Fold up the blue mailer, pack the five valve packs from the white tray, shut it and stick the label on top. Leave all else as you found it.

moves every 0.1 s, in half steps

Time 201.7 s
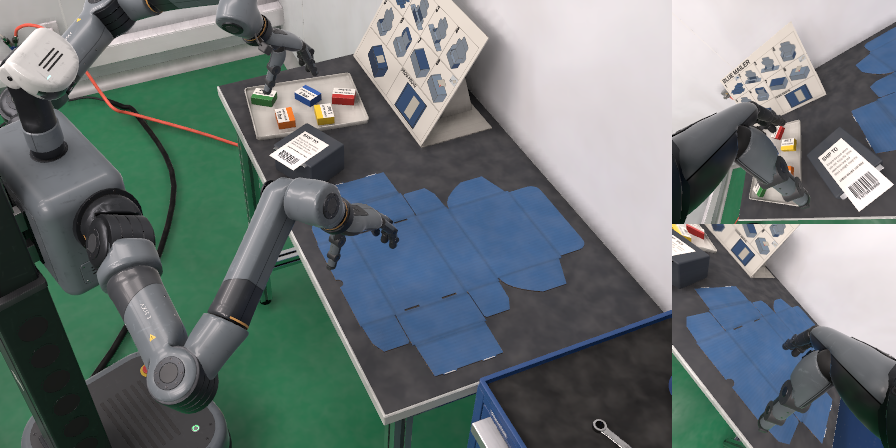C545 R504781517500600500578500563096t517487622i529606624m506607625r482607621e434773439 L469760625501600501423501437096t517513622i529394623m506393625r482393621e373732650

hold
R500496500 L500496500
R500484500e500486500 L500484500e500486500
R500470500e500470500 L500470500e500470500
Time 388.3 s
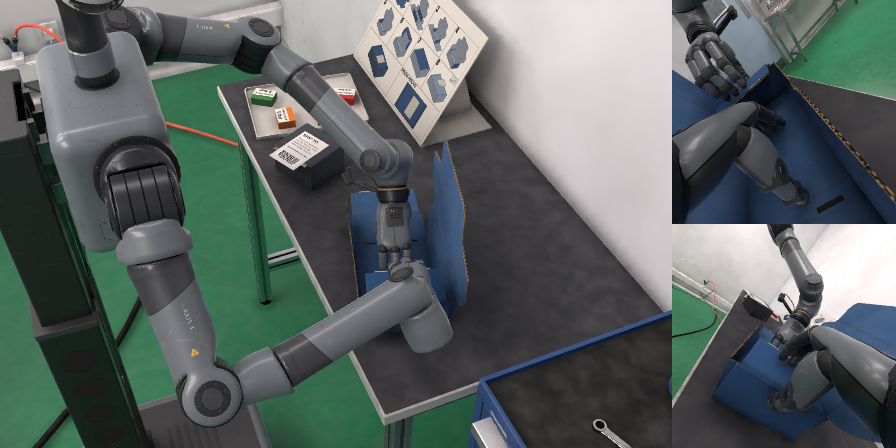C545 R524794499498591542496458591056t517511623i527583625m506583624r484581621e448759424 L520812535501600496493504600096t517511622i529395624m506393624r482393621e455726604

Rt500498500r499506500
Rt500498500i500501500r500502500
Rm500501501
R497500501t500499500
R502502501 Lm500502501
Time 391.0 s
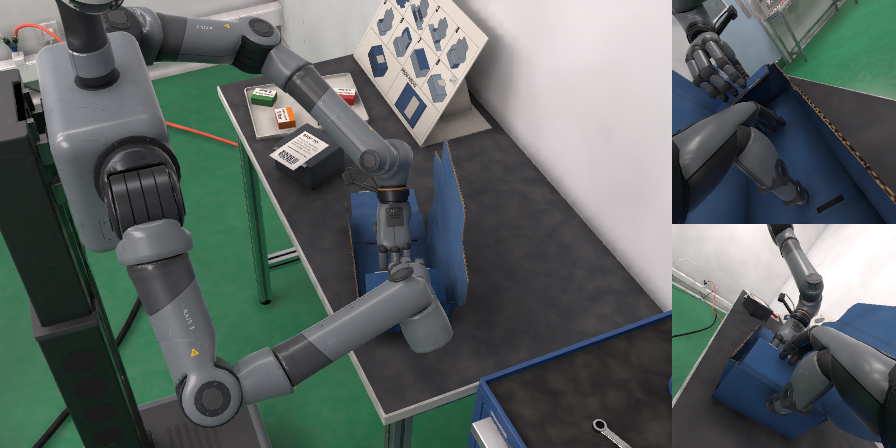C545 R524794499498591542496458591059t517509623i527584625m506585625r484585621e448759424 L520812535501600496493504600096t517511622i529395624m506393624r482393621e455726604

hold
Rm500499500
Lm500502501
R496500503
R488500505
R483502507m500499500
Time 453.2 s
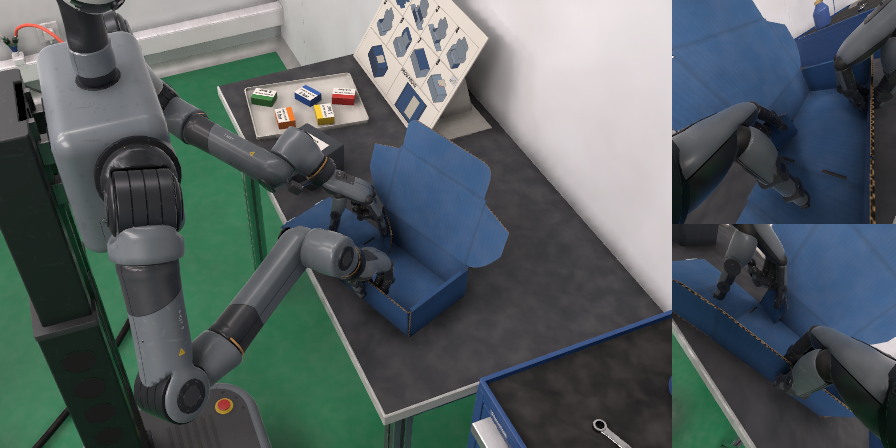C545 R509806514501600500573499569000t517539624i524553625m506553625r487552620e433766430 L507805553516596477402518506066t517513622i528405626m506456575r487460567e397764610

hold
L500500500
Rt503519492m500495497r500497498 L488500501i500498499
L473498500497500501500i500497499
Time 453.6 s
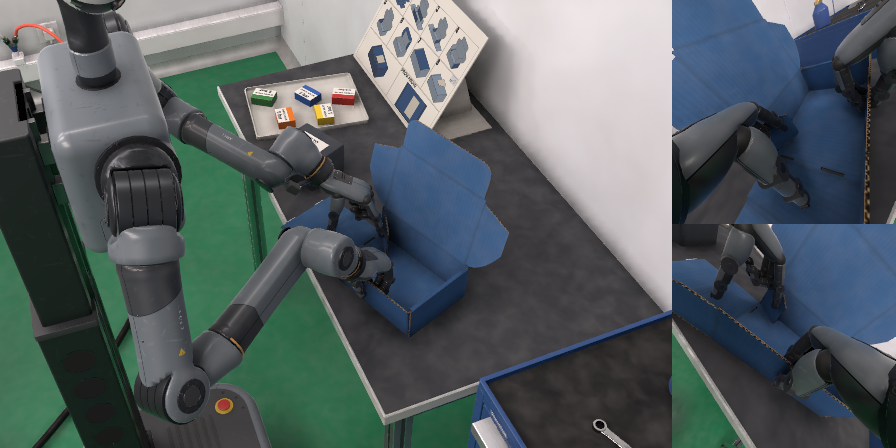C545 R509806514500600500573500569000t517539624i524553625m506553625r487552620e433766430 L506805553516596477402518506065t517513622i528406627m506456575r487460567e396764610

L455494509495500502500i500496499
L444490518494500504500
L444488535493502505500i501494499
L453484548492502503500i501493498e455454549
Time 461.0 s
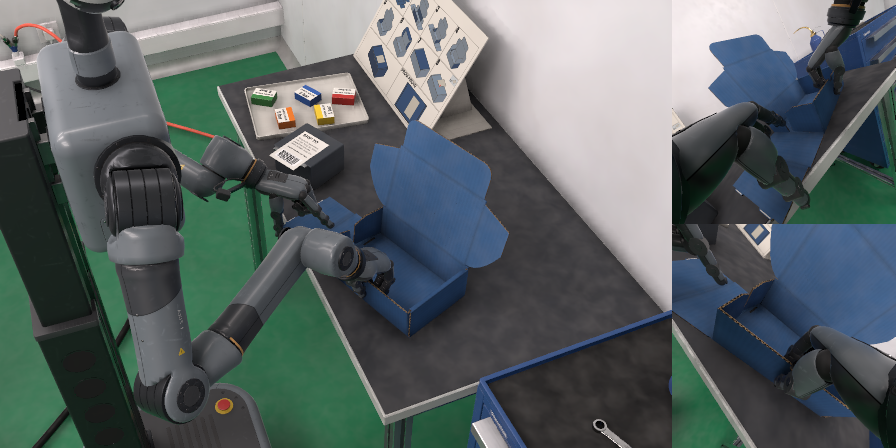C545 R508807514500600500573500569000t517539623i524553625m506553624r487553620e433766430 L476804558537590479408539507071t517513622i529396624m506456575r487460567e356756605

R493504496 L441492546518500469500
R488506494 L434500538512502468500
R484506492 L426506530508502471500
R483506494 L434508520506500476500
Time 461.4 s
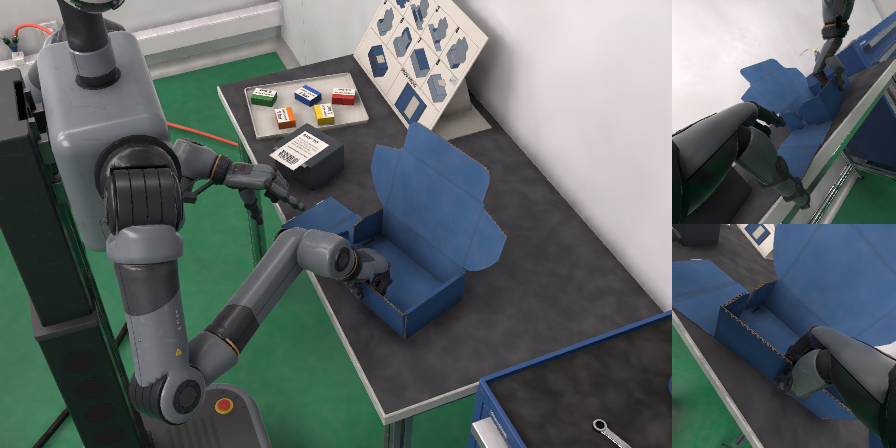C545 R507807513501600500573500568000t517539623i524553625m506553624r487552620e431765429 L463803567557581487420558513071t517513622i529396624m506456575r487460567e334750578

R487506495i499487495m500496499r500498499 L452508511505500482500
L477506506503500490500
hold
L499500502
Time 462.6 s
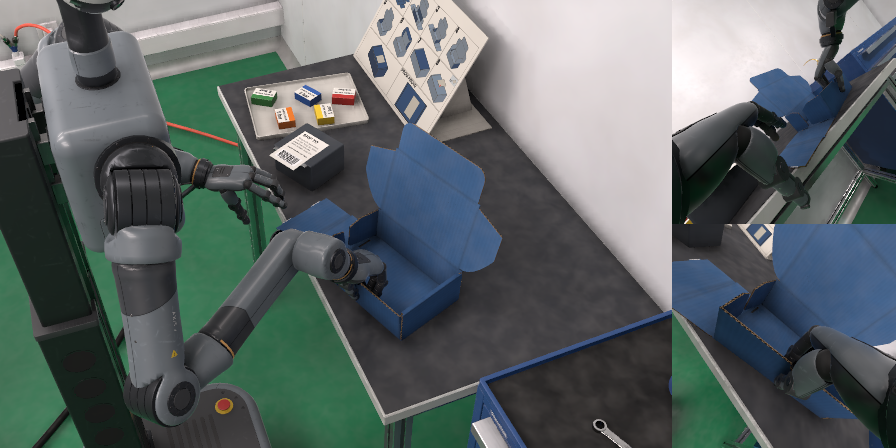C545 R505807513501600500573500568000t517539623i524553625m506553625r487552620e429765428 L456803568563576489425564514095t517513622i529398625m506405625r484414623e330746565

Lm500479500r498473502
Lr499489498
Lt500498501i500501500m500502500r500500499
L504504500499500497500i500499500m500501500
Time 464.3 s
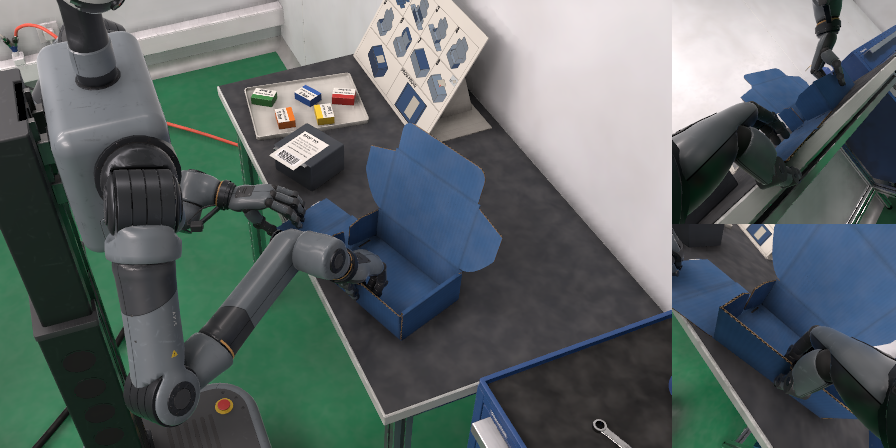C545 R505807513501600500573500568000t517539623i524553625m506553624r487552620e429765428 L468814566571569485432572514048t517487624i526423625m506423625r485423621e344759562

Lt501491499i500504500m500502500
L501494503t500496500i500499500m500501500
L501484503500502500500t500499500i500499500m500499500
L501480503m500499500
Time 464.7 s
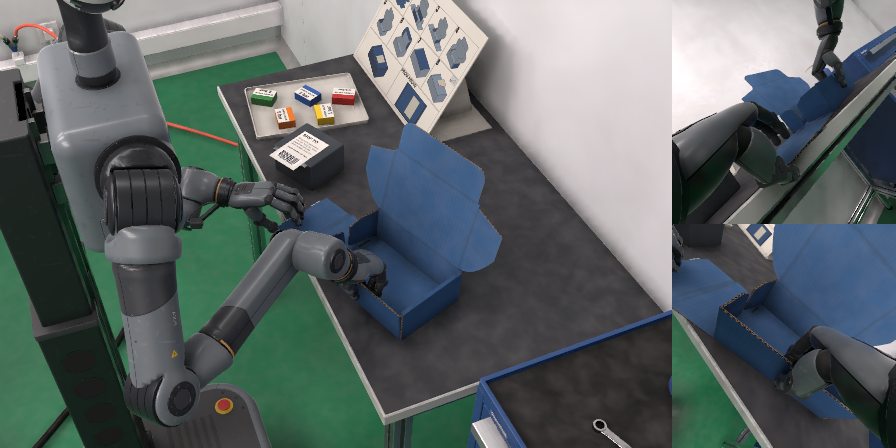C545 R505807513501600500573500568000t517539623i524553625m506553624r487552620e429765428 L468812567571569485432572515043t517483624i526423625m506423625r485423621e343759563

L502476501500502500500
L506474501500504500500
L513472502499508502500
L518468500501510503500
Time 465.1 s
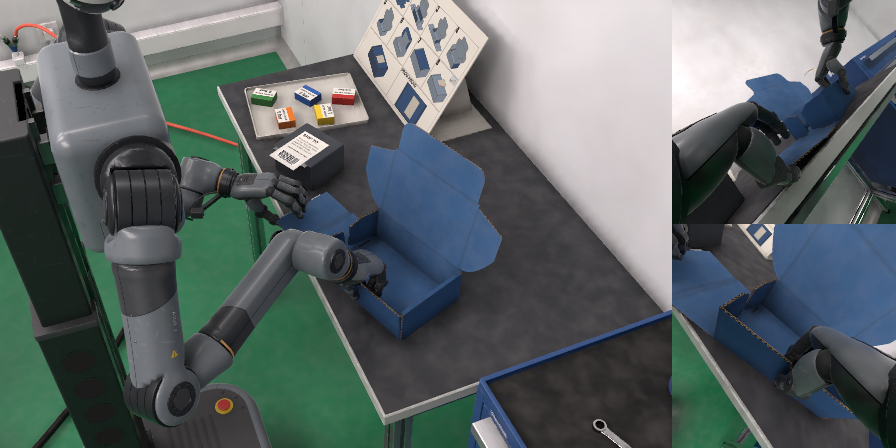C545 R505807513501600500573499568000t517539623i524553625m506553624r487552620e429765428 L470806567569570482432572517045t517484624i526423625m506423625r485423621e342758569

L519464498503510504500
L521458495502512505500
L522454491503516508500
L524450488503520508500
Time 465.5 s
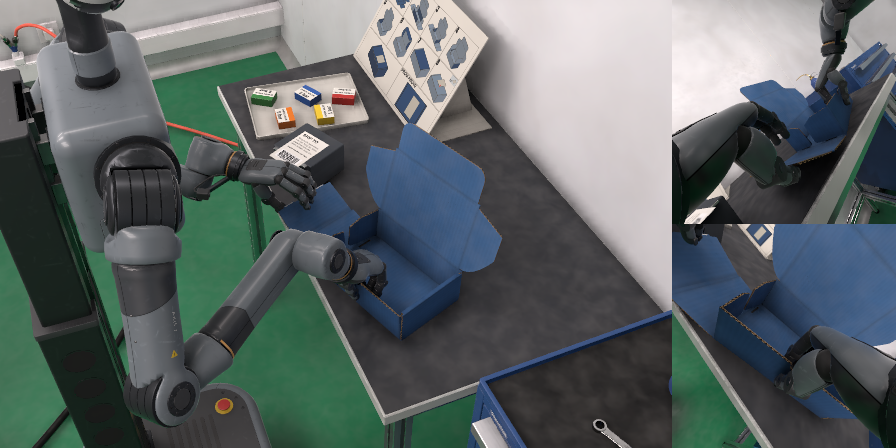C545 R505807513501600500573499568000t517539623i524553625m506553624r487552620e429765428 L474797565563574476431568526045t517485624i526423625m506423625r485423621e343757586

L527450487503520508500
L519468489502512505500
R498506499 L507488495501506503500t499498499
hold
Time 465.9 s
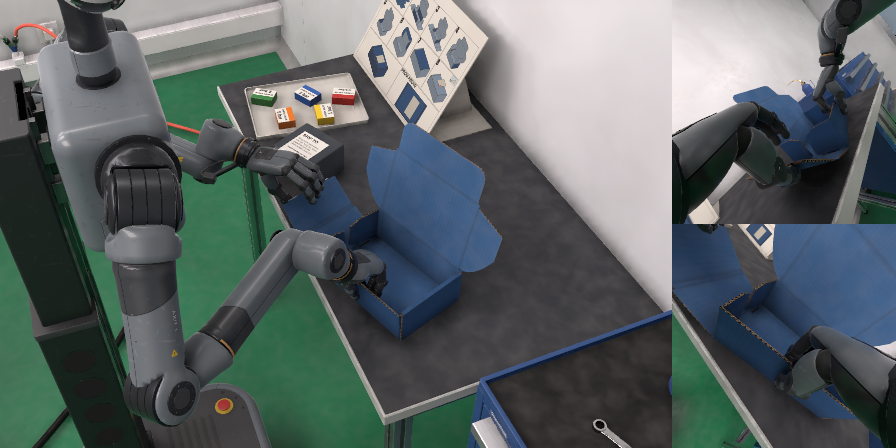C545 R505807513501600500573500568000t517539623i524553625m506553624r487552620e429765428 L477792563559576472431565533045t516485623i526423625m506423625r485423621e350753604

L500498500
Lt500498500
L503498499i500499500m500499500r500499500
L515480488501510503500
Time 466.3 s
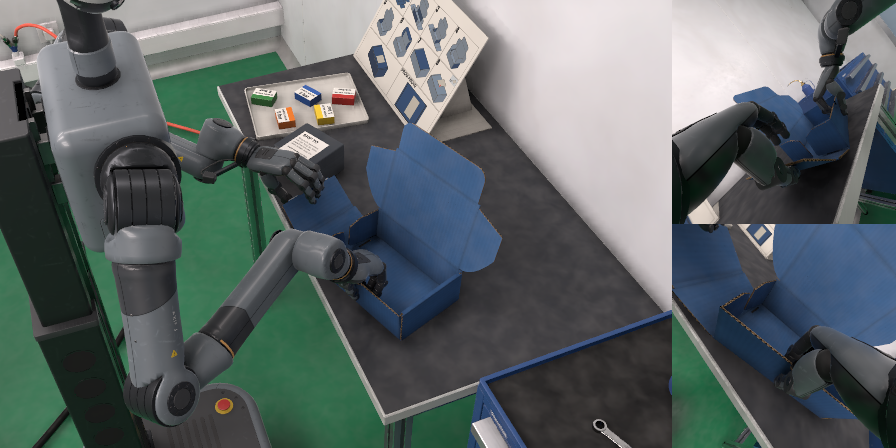C545 R505807513501600500573499568000t517539623i524553625m506553624r487552620e429765428 L477791562558576472431565533046t516485623i526423625m506423625r485422621e350753604

L529460474504520506500t501499500i500498500m500498500r500498500
L539454468505524507500r500499500
L544456466504526509500t501500500m500498500r500499500
L544460462504524506500i500499500m500499500r500499500
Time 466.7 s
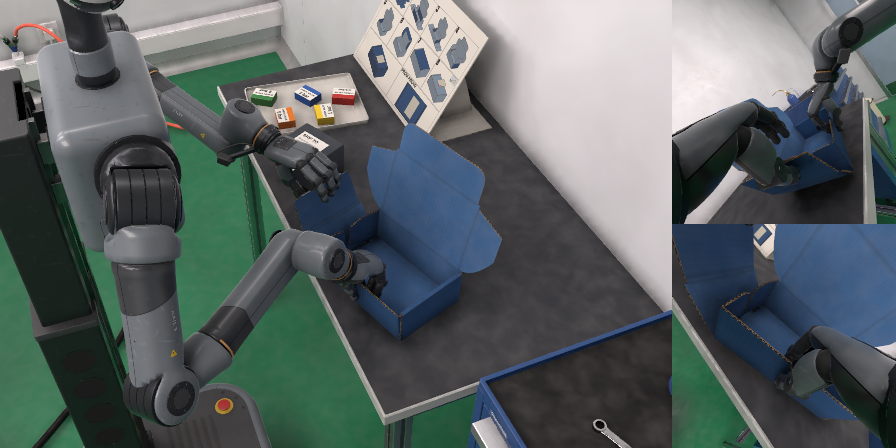C545 R505807513501600500573500568000t517539623i524553625m506553624r487552620e429765428 L485782555548580465435560547048t517485623i526421625m506421625r485421621e371743627

L541466460503520504500t500501500i500499500m500499500r500498500
L538472456501518503500i500499500
L537478458500518500500t500501500i500499500m500499500
L534484464500516500500i500499500
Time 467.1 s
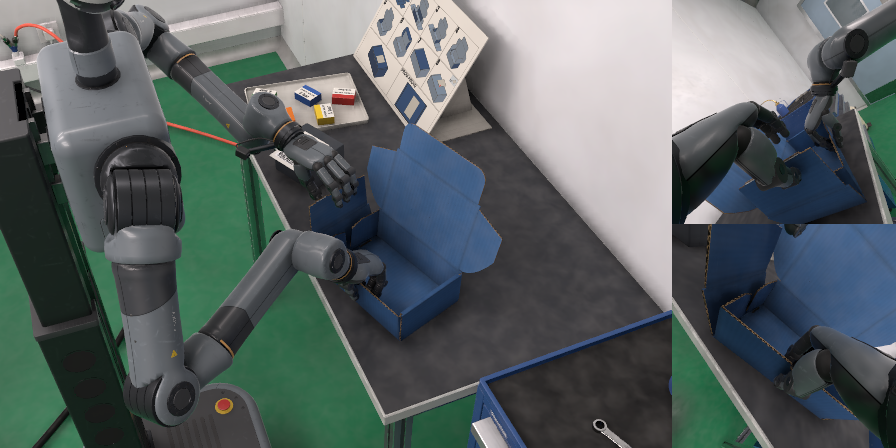C545 R505807513501600500573500568000t517539623i524553625m506553624r487552620e429765428 L493776546542581459442559556051t517487623i527420625m506420625r484419621e392736635

L530490468502514501500
L522494475500510500500
L516498481500506500500t499500501
L510498489t499499501
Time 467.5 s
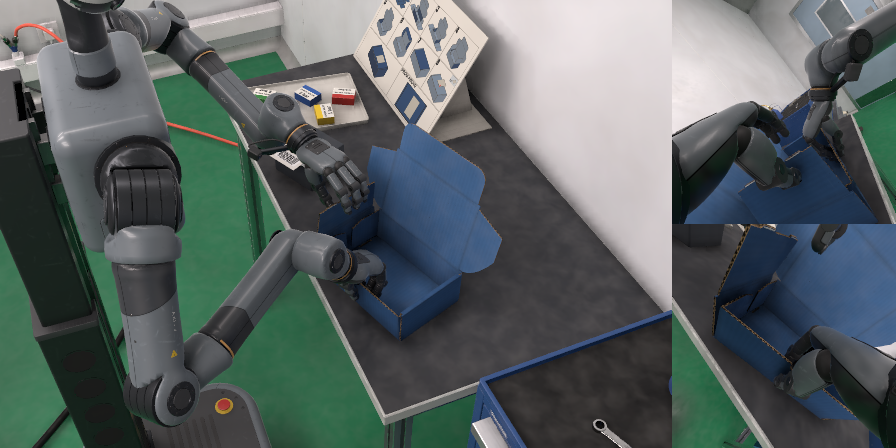C545 R505807513501600500573500568000t517539623i524553625m506553624r487552620e429765428 L497775541539582457445558560052t517488624i527420625m506419625r484419621e403734635

hold
hold
L500502500
L501502498t499499499
L507500490498504499500
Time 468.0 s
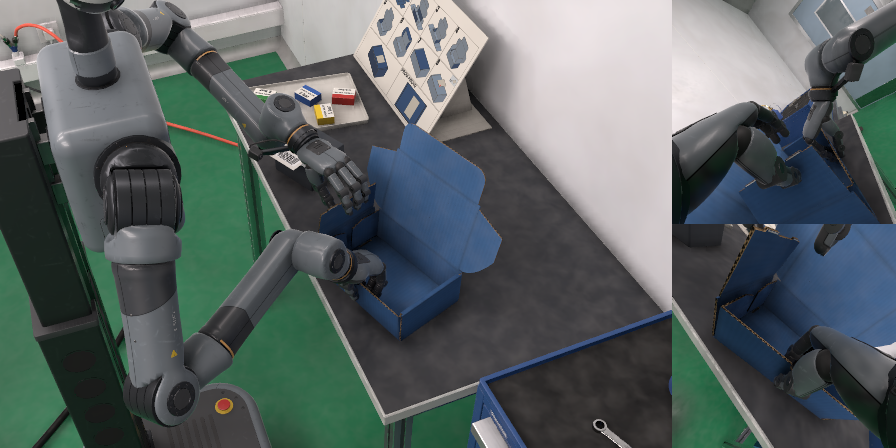C545 R505807513501600500573500568000t517539623i524553625m506553624r487552620e429765428 L498775540539581457445558560052t516488624i527420625m506419625r484419621e404734635

L514498480496508498500t500500499r500502500
L517502480496506495500t500499500m500501500r500501500
L516510481494502495500t501499500i500502500m500502500r500502500
L509518487490500493500t501496500m500501500r500505500
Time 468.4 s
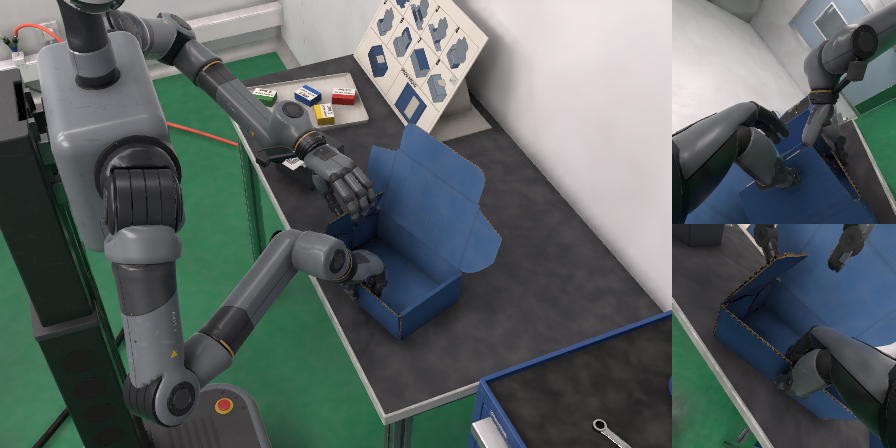C545 R505807513500600500573500568000t517539623i524553625m506553624r487552620e429765428 L501776536540578452450562560050t516487623i527420625m506421625r485421621e406739632

L505524494490500493500t501493500i500504500m500501500e464570457
L501528498489500490500t501492500i500504500m500502500r500505500e456570453
L498532504489500490500t500492499i500505499m500503499r500503500e454560454
L495530511t500492499i500506499m500505499r500504500e463538468
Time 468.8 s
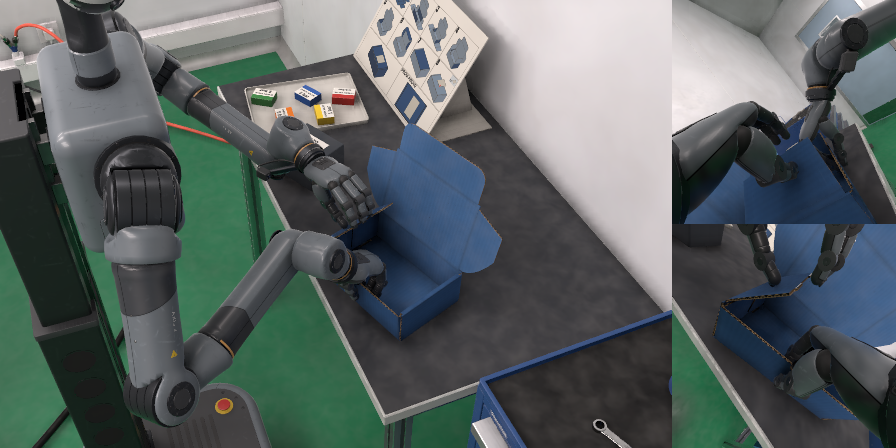C545 R505807513501600500573500568000t517539623i524553625m506553624r487552620e429765428 L501781536545572447454570555036t517476623i526426624m506423624r485427621e398752623

L491528513502498501500t500494499i500506499m500505499r500504500e479512489
L493522510510500507500t500495500i500506500m500505500r500504500
L495516506514500512500t500496500i500505500m500505500r500504500
L498510504511500510500t500495499i499507499
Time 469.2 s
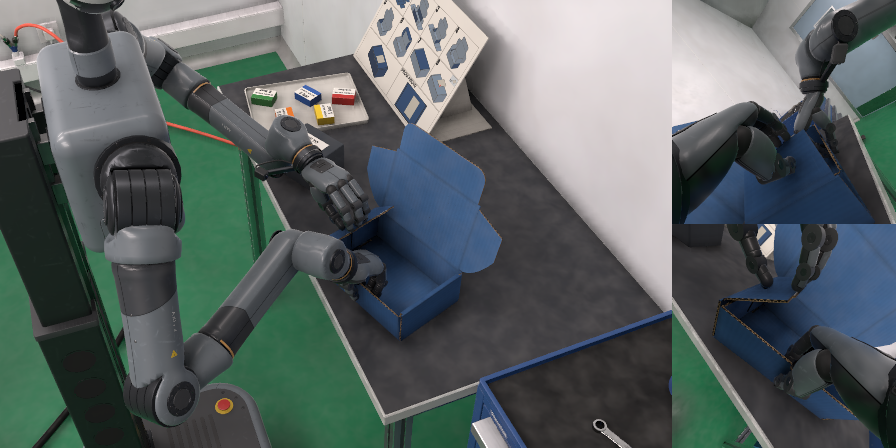C545 R505807513500600500573500568000t517539623i524553625m506553624r487552620e429765428 L499785538541577452450563559027t517470622i526427625m506427624r485432621e398750626

Lt500495498i499508498m500504499
L499506502t501494498i499509498
Lt501495499m500504499
Lt501495499i499508498
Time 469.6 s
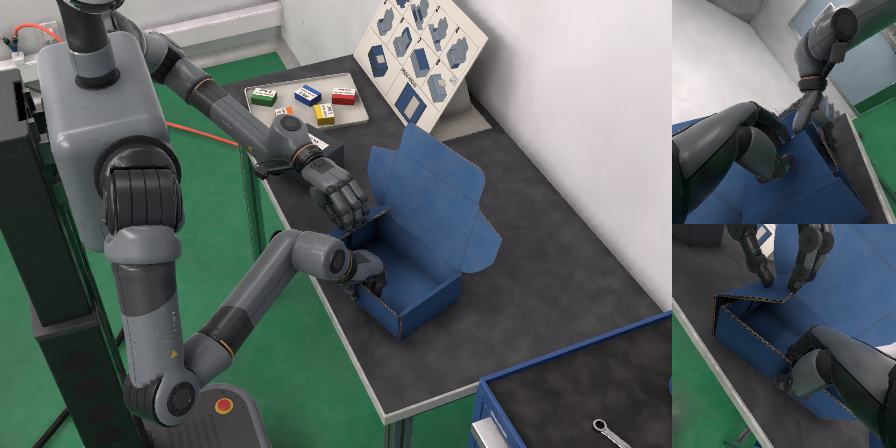C545 R505807513501600500573500568000t517539623i524553625m506553624r487552620e429765428 L499785538540578452450562560020t518466621i526429624m506429624r486432621e400748627

Lt501495499i499508498m500503499
L502504501498500499500t501495499i499509498
L500498500490500493500t500496499m500503499
L501494503481500484500t500497499
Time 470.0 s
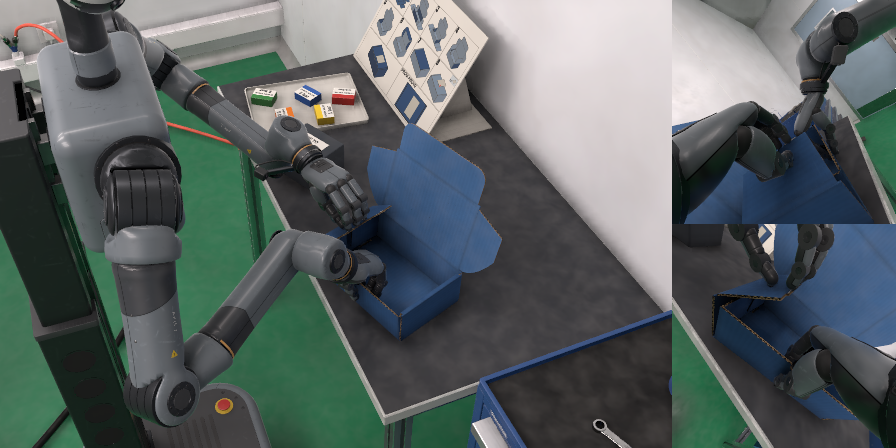C545 R505807513500600500573500568000t517539623i524553625m506553624r487552620e429765428 L499784538543574449452567557012t518461619i525434623m506432623r486432621e397750625

L497500505480500483500
L496508507481498484500
L500512504488498489500
L501514503
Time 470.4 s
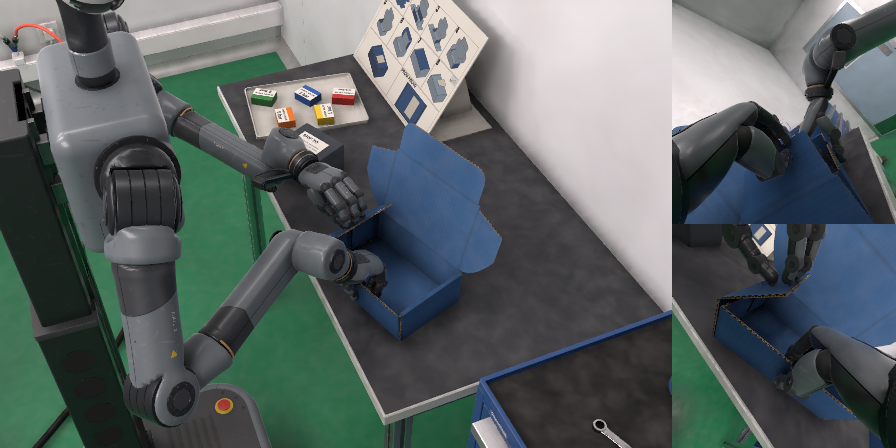C545 R505807513501600500573500568000t517539623i524553625m506553624r487552620e429765428 L499785539550564441459577549008t518460619i525437623m506433623r486432621e388761614

L503508499504500502500t500496500i499507499m500505500r500503500
L503504499508500506500r500505500
L503500499506500505500t500495499i500506499m500505500r501506500
Lt500495499i500505499m500505500r501506500
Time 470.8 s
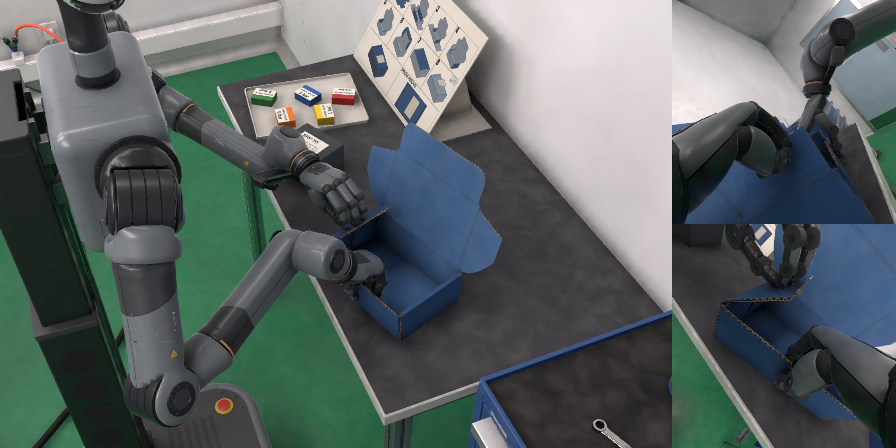C545 R505807513500600500573500568000t517539623i524553625m506553624r487552620e429765428 L499786539548567444457574551000t518456619i524443622m506438623r486438621e390759616

R500500500 Li500505499
Lt501496499m500504500r500503500
Lt501495499i500505499m500503500r500502500
Lt501494498i500506498m500503499
Lt501494498i499506499
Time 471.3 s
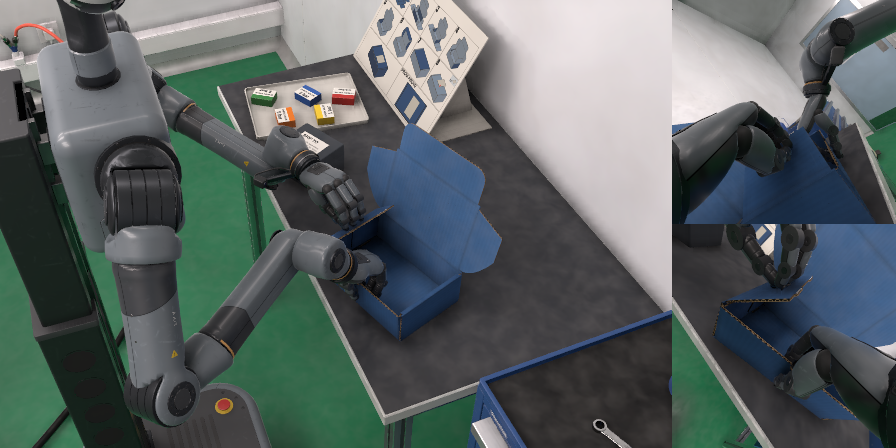C545 R505807513500600500573500568000t517539623i524553625m506553624r487552620e429765428 L499786539548567444457574551000t518454619i524444622m506443622r486442621e390759616

Lt501493497i499507498m500503499
Lt501493498m500502500
Li499508497m500502500
L502500501502500501500t500509504i500496501m500496502
L501500498512502508500t500502501i500501500m500498501
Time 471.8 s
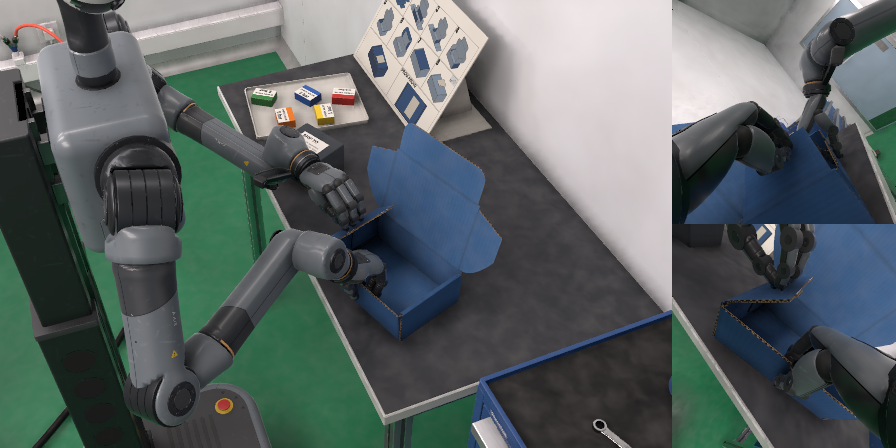C545 R505807513500600500573500568000t517539623i524553625m506553624r487552620e429765428 L499786539548568444456574552000t517455620i524444623m506444623r486442621e390759617

L503498495520502517500t501497499i500503499m500500501
L505498494525502522500t500498500i500503500m500501500
L505500496525500522500t500507502i500497501m500497501r500497500
L502502501525500522500t499514503i501492501m500493501r499494500
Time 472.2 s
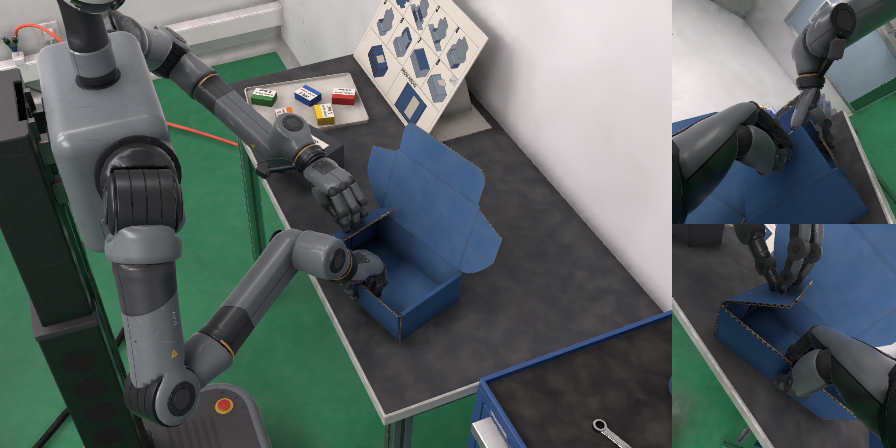C545 R505807513500600500573500568000t517539623i524553625m506553624r487552620e429765428 L499786538536582456448557563000t517457621i524444624m506443624r486442621e405742630

L498504504524500519500t500510502i500495501m500496501r500497500
L496506507518500514500t500511501i501490501m500493500r499494500
L495510509509500509500t500504500i500495501m500498500r500498500
L496514507t500508500i501490500m500493500r499493500
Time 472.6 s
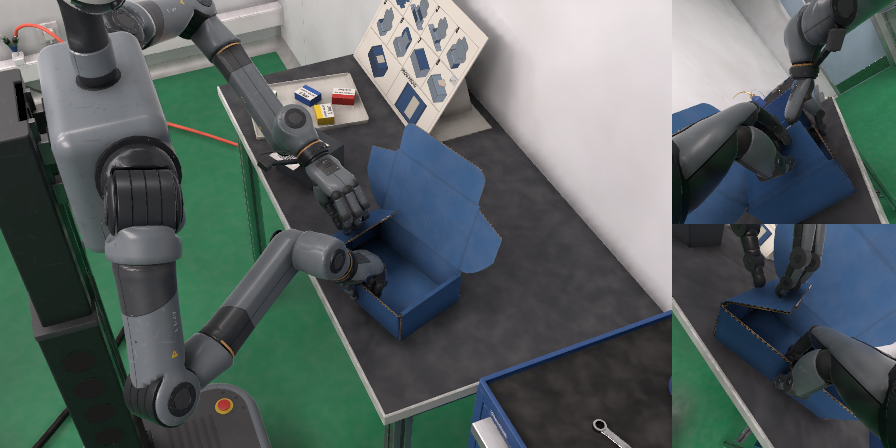C545 R505807513500600500573500568000t517539623i524553625m506553624r487552620e429765428 L498788540527590467442543569019t517470623i525434625m506436624r486435621e418725636

L495516504498500499500t500502500i500496500m500498500r500498500
L496520503496502495500t500507500i501492499m500493500r499494500
L499520502496502495500t500511500i501488499m500490500r499490500
L500518500499500497500t500512500i501485499m500488500r499489500
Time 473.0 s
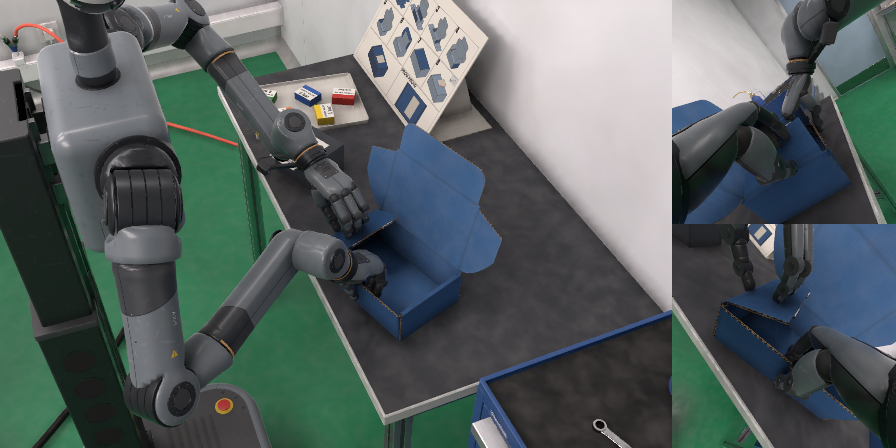C545 R505807513500600500573500568000t517539623i524553625m506553624r487552620e429765428 L498791541529589465443545569034t517477623i526425624m506430624r485429621e413731634

L502518496502500501500t500503500i500497500m500496501r500498500
Rt502519492m500497499 L504516493506500505500t500505500i500501501m500493501r500497500
L504514493510500507500i500504501m500494501r500498500
L502508496506500505500m500493500
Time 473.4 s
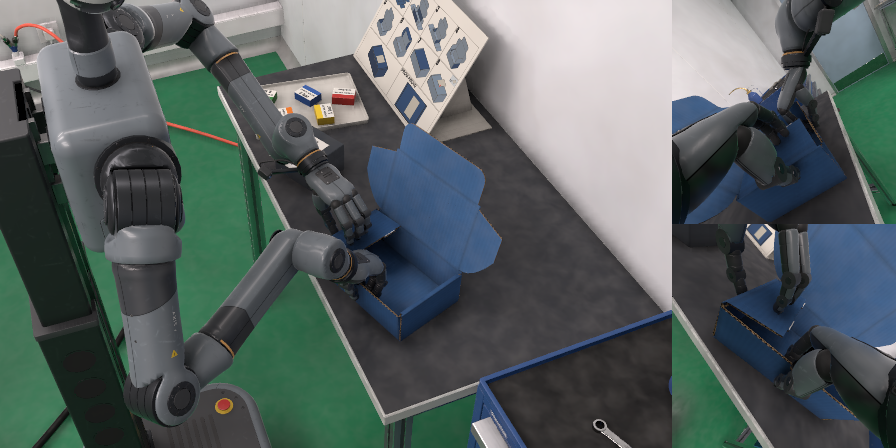C545 R505807513500600500573500568000t517539623i524553625m506553625r487552620e429765428 L498794540527591469442541570048t517485623i527420625m506422624r485422621e418729634

Li500501500
L500502500
Lm500499501
L501502498502500501500t500499500i500501500m500501500
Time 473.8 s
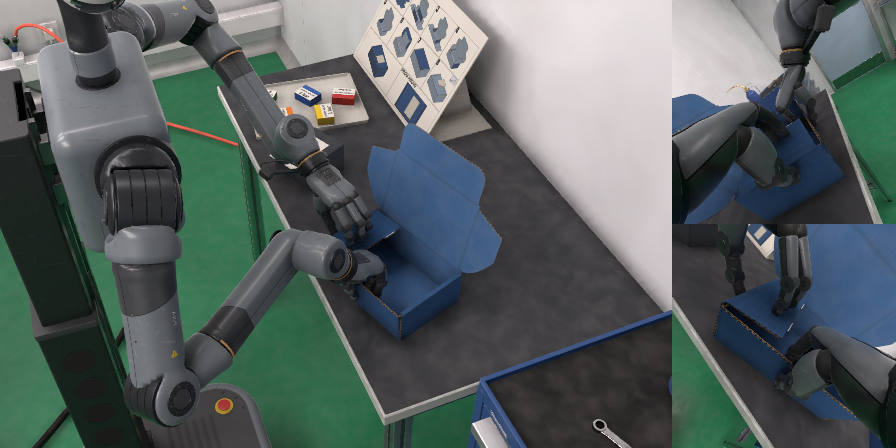C545 R505807513500600500573500568000t517539623i524553625m506553625r487552620e429765428 L498795540526592469441540570051t517486623i527420625m506417624r485421621e419728634

L503504495506500505500t500497500i500502500m500501500
L505508496509500509500t500492500i500504500m500502500
L505512496514500512500t501491500i500504500m500502500r500503500
L504514497518500514500t501491499
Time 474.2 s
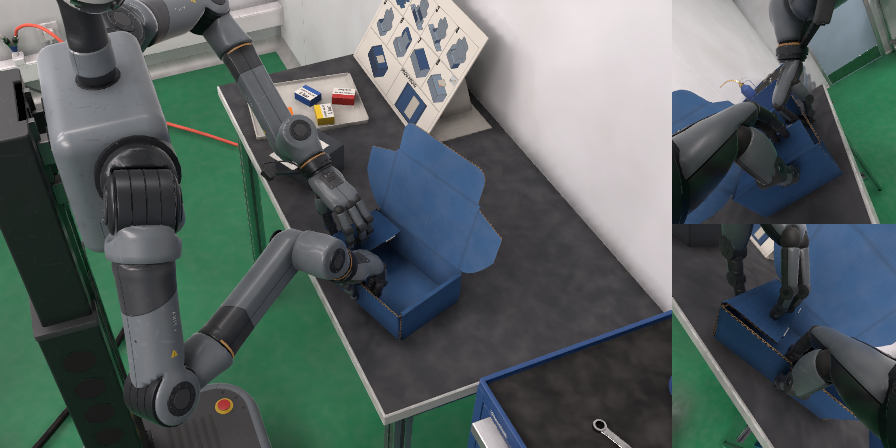C545 R505807513500600500573500568000t517539623i524553625m506553625r487552620e429765428 L498796540521595475439532573047t517484624i526422625m506419625r485422621e428719633

L506516496518502514500t501492499i500504499m500502500r500504500
L505518496517500515500t501492499i500504499
L502518496518500514500t501492499i500504499
L501518498516500513500t501491499i500504500m500501500
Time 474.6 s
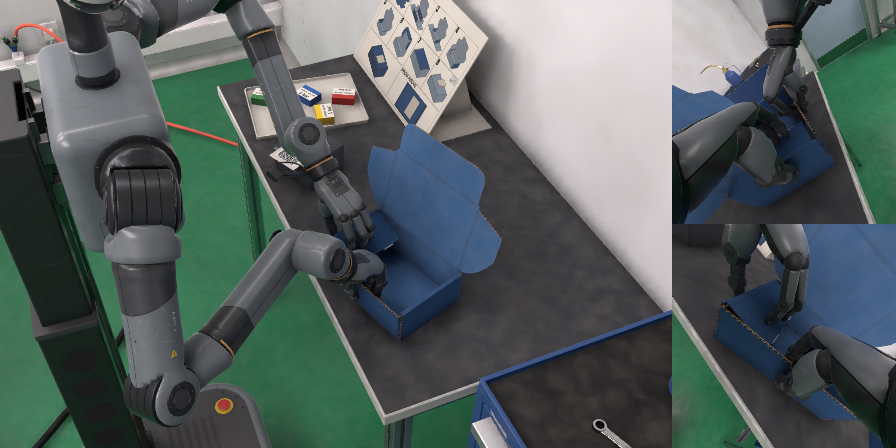C545 R505807513500600500573500568000t517539623i524553625m506553625r487552620e429765428 L498799540510599488437516576043t517481623i526424624m506421624r485425621e442704626

L500520500512500511500t500493500m500502500r500502500
L500520500511500510500t500496500i500502500m500501500
L497520501512500508500
L497518501510500507500t500495499i500502500m500502500r500503500
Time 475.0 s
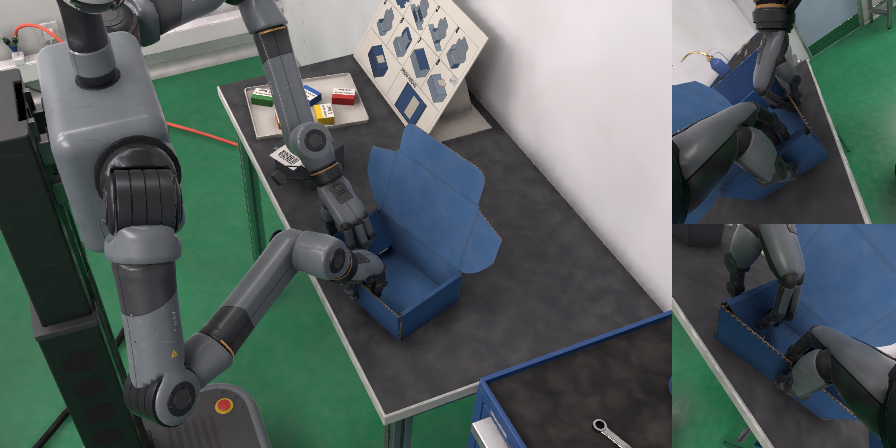C545 R505807513500600500573500568000t517539623i524553625m506553625r487552620e429765428 L498803540503600496436505577038t517478623i526427624m506422624r485427621e450697619

L497512501
Li500503500m500502500
Lt500495500i500503500m500502500
Lt500494500i500504500r500502499
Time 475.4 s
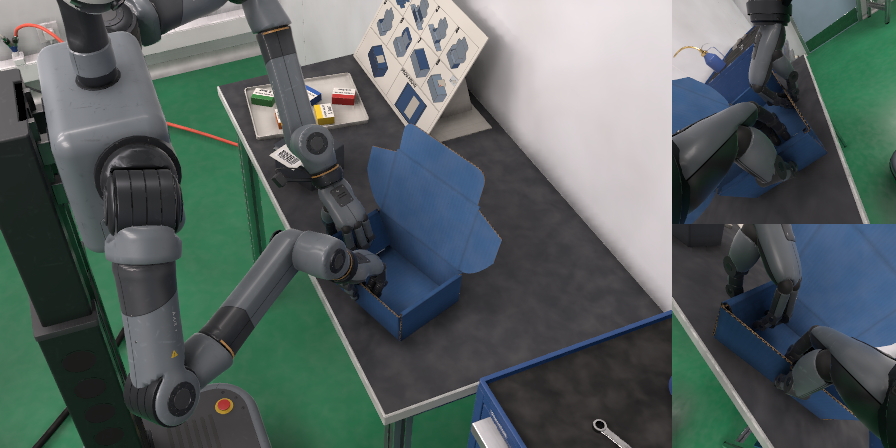C545 R505807513500600500573500568000t517539623i524553625m506553625r487552620e429765428 L498804541502600498436502577034t517476623i526428624m506424624r485429621e451696617

Lt501494499i500505499m500502499
L500504500502500501500t501492498i500506499m500503499
L497508501504500505500t501490498i500507499
L497512501506502505500m500502500
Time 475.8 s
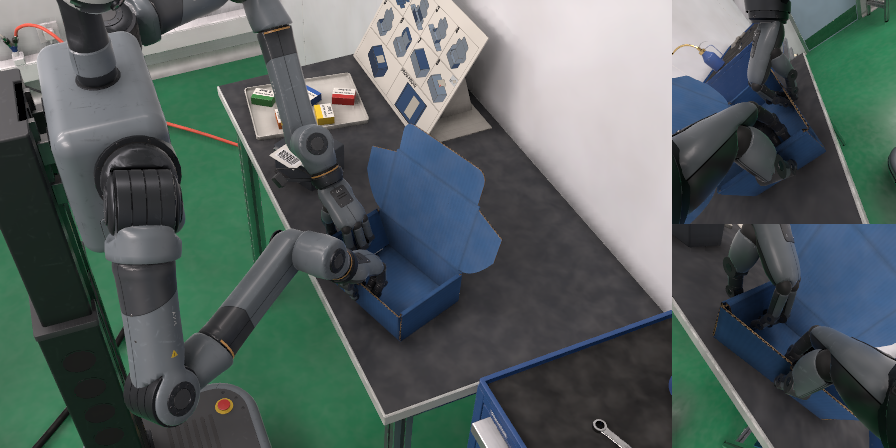C545 R505807513500600500573500568000t517539623i524553625m506553625r487552620e429765428 L497804541500600500436500577029t517474622i526430624m506427624r485430620e452694616

L498512504504502505500t501491498i500507499m500502500
L498510504504500502500t501490498i500506499m500503500r500501500
L498510504t501490498i500506499m500503500
L495510504500500500500t500490498i500506499m500503500
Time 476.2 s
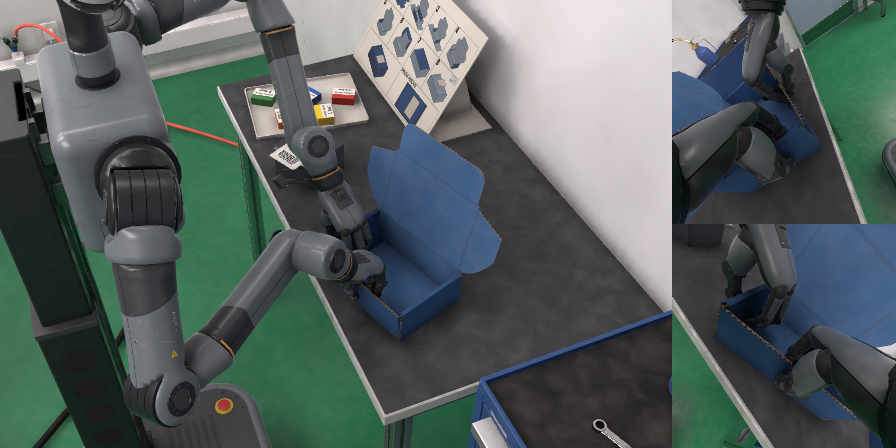C545 R505807513500600500573500568000t517539623i524553625m506553625r487552620e429765428 L497806542498600503436497577021t517469622i525434624m506430624r485431620e454693614

L495510506495500497500t501489498i500507499m500503500r500501500
L494512508494500495500t501489497i499509498
L496514507t501488496i499511497m500504499r500501500
L498516504498500499500t501488497i499513497r500502500
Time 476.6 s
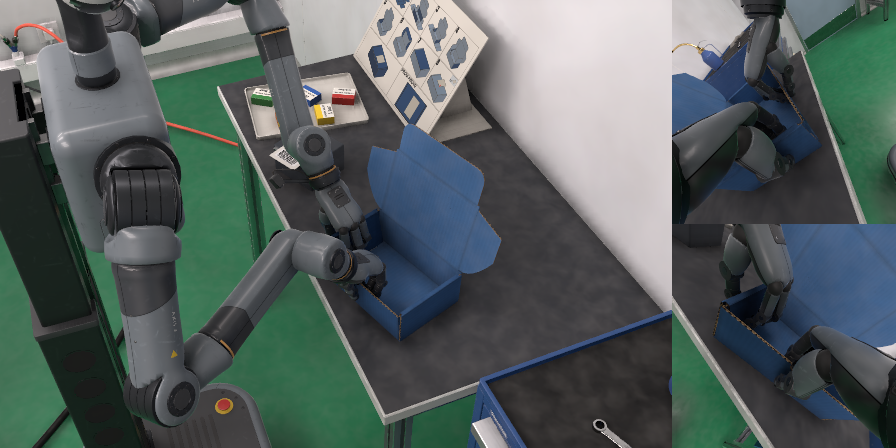C545 R505807513500600500573500568000t517539623i524553625m506553625r487552620e429765428 L496806542501600499436501577018t517466622i525433624m506431624r485432620e451697618

L498518504t501488497m500505499
L498518504m500504499
Lt502486495i499510497m500503499r500502500
Le505506494
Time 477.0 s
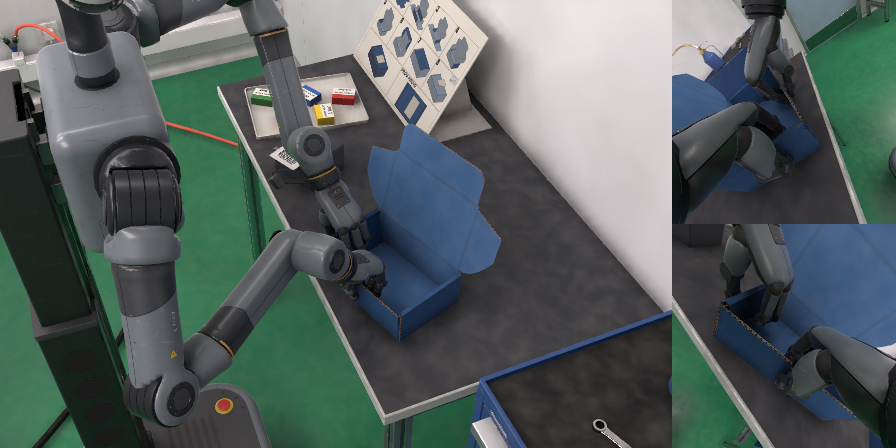C545 R505807513500600500573500568000t517539623i524553625m506553625r487552620e429765428 L496806542502600499436502577018t517467622i525434624m506433624r486433621e450698619

hold
hold
hold
L497514505
L497510505
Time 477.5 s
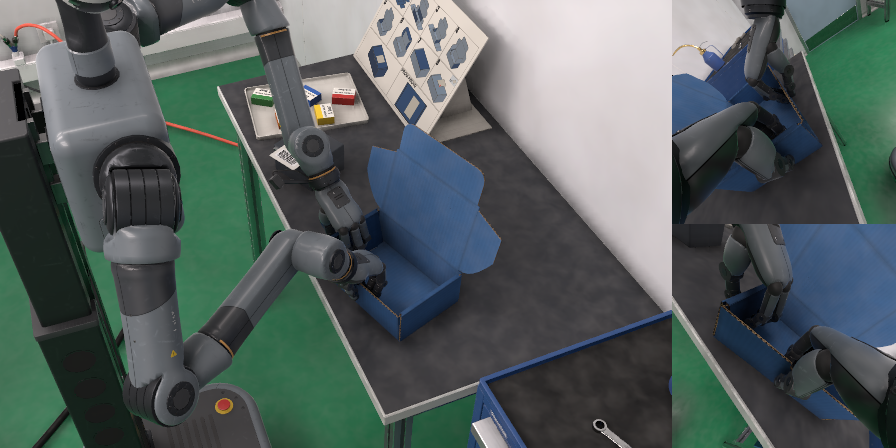C545 R505807513500600500573500568000t517539623i524553625m506553625r487552620e429765428 L496806542502600499436502577018t517467622i525433624m506432623r486433621e451698619

L498506504
Rt503518493m500496498 L498502504
hold
L498502504
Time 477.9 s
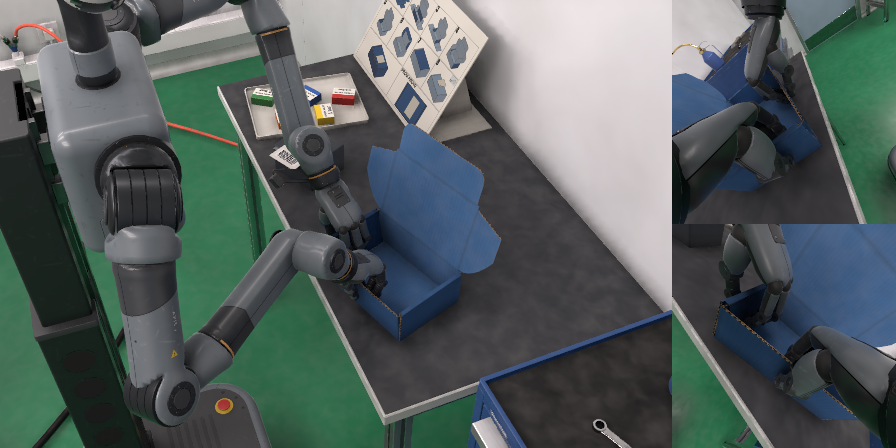C545 R505807513500600500573500568000t517539623i524553625m506553625r487552620e429765428 L496806543502600499436502577018t517466622i525433624m506432624r486433621e451697618

hold
hold
hold
L497502501495500497500t503478492i499516496m500506498r500504499
L497502501490500493500t503476491i499517495m500507498
